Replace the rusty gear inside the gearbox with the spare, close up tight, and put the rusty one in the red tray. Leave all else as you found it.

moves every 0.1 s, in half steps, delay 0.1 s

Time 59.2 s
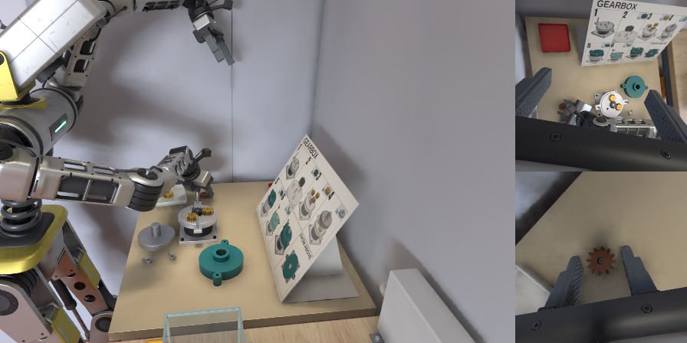C526 R455660535524584549590500457046e435604437 L476548533550581471483476404110e396512500

R435462495498472501500
R414490493498462501500
R404512494498458501500
R404518494500458500500
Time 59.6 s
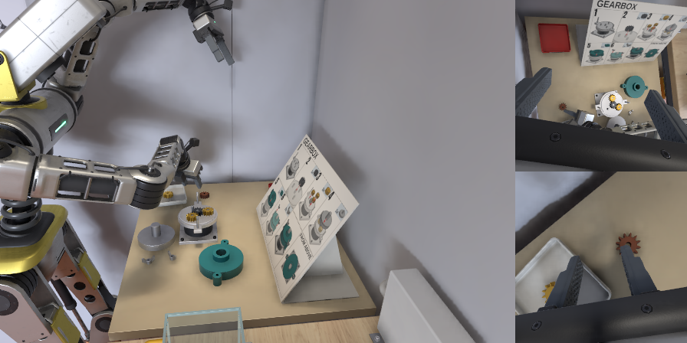C526 R442653534514585551597499475046e437602434 L476548533550581471483476404110e396512500

R418514495502464501500
R441510495502472501500
R465506498502484501500
R485502500
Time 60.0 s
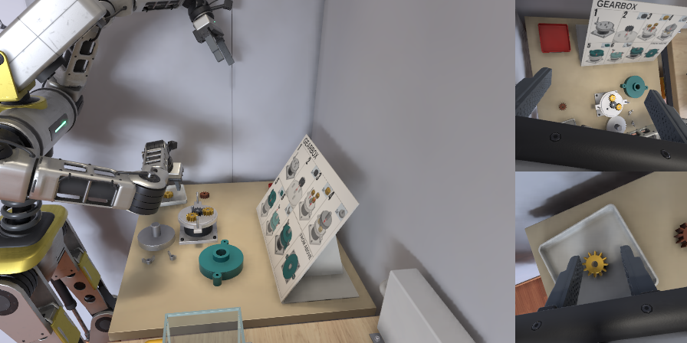C526 R425656533500585553600499501046e437604433 L476548533550581471483476404110e396512500

hold
R500500500
hold
R500506500500498500500
R502516499
